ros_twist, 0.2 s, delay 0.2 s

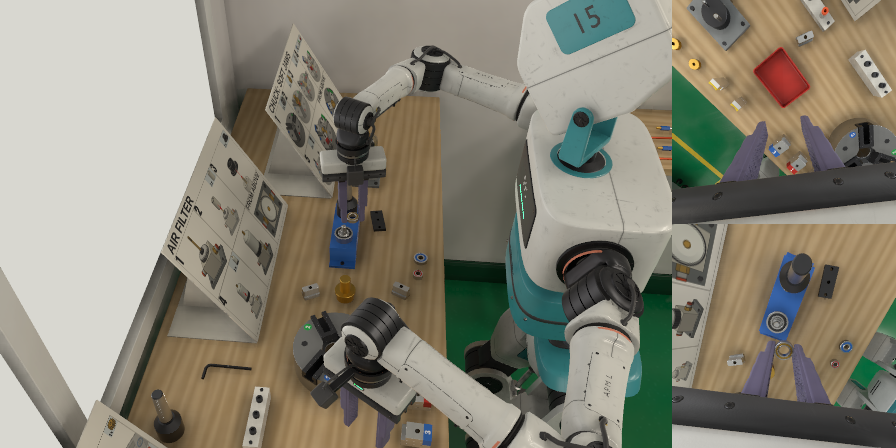R 470 -102 147, 0 0 -100, -97 -24 0, 26. L 390 412 188, 0 0 -100, 86 -52 0, 50. Base. Camera 365 896 1105, 10 -71 -70, -99 -13 -1

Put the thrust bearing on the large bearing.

right_twist: {linear: {x: 0.020, y: -0.014, z: -0.068}, angular: {x: 0.00, y: 0.00, z: 0.00}}
right_gripper: {position: 0.000}
left_twist: {linear: {x: 0.000, y: 0.000, z: 0.000}, angular: {x: 0.00, y: 0.00, z: 0.00}}
left_gripper: {position: 0.050}
cmd_vel: {linear: {x: 0.000, y: 0.000}, angular: {z: 0.00}}
